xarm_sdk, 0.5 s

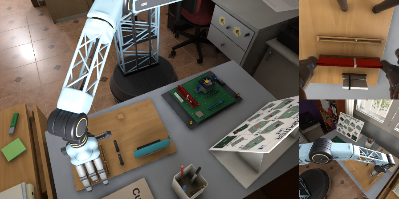R 780 -584 785, -1 0 -100, 100 -8 -1, 126, tips 0 -76 177, 30 99 175, 0 74 179, -30 99 174. Camera 1146 -508 1552, -55 27 -79, 45 89 -1
arm.set_servo_cartesian([780.2, -584.4, 785.3, -179.7, 0.0, 85.2])
arm.set_gripper_position(704)
arm.move_thumb(0.0, -75.6, 176.8)
arm.move_index(30.3, 98.6, 174.8)
arm.move_middle(0.0, 73.7, 179.1)
arm.move_ring(-30.3, 98.8, 174.5)

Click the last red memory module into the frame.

arm.set_servo_cartesian([779.9, -583.9, 791.2, -179.8, 0.0, 85.2])
arm.set_gripper_position(623)
arm.move_thumb(0.0, -48.7, 178.8)
arm.move_index(30.3, 94.7, 176.1)
arm.move_middle(0.0, 30.4, 178.2)
arm.move_ring(-30.3, 95.2, 175.9)
